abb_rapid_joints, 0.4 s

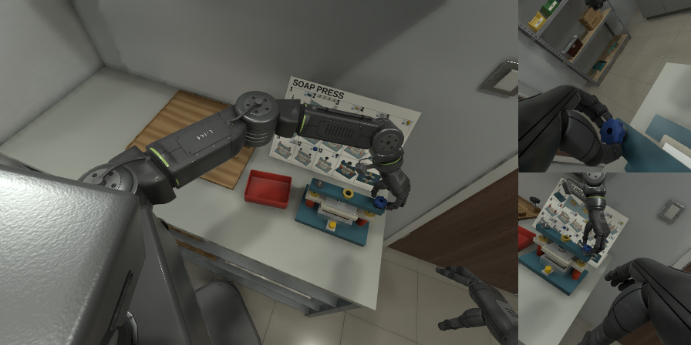R joints 62 54 -47 98 95 -68 -4, 542 -189 250, -10 26 -96, 72 68 12, 81, tips 13 -10 103, 18 89 104, 3 90 105, -11 90 102, -24 88 86. L joints 89 18 -95 55 115 -56 -43, 645 36 177, 1 2 -100, -32 95 2, 30, tips 12 -18 105, 20 -62 106, 5 -60 106, -8 -33 50, -18 -33 46. Torso joints 787. Base. Camera 187 -57 753, 29 47 -83, 88 -47 4
T_ROB_R: MoveAbsJ [61.8,54.1,-47.3,98.4,94.5,-68.5,-4.0], vmax, fine, tool0;
T_ROB_R: g_MoveTo 80.6;
T_ROB_R: Set_thumb [12.6,-10.3,103.3];
T_ROB_R: Set_index [17.7,89.0,104.3];
T_ROB_R: Set_middle [3.3,89.5,105.3];
T_ROB_R: Set_ring [-10.5,89.9,102.2];
T_ROB_R: Set_little [-23.6,87.9,85.7];
T_ROB_L: MoveAbsJ [89.3,18.4,-95.2,55.4,115.4,-56.0,-42.6], vmax, fine, tool0;
T_ROB_L: g_MoveTo 30.3;
T_ROB_L: Set_thumb [11.7,-18.1,104.6];
T_ROB_L: Set_index [19.9,-61.6,105.7];
T_ROB_L: Set_middle [4.9,-60.5,105.9];
T_ROB_L: Set_ring [-7.7,-33.3,50.3];
T_ROB_L: Set_little [-17.5,-33.0,45.8];
Set_torso [787.3];
Set_base [0.0,0.0,0.0];

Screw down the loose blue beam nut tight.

T_ROB_R: MoveAbsJ [61.7,54.0,-47.3,98.2,94.5,-68.5,-4.2], vmax, fine, tool0;
T_ROB_R: Set_thumb [12.5,-10.3,103.3];
T_ROB_L: MoveAbsJ [106.0,17.4,-121.9,78.7,79.7,-40.9,54.8], vmax, fine, tool0;
T_ROB_L: g_MoveTo 45.4;
T_ROB_L: Set_thumb [12.8,-10.6,104.7];
T_ROB_L: Set_index [20.0,-68.5,105.7];
T_ROB_L: Set_middle [4.9,-68.5,105.9];
T_ROB_L: Set_ring [-7.7,-33.3,52.3];
T_ROB_L: Set_little [-17.6,-33.0,49.0];
Set_base [0.0,-0.1,0.0];
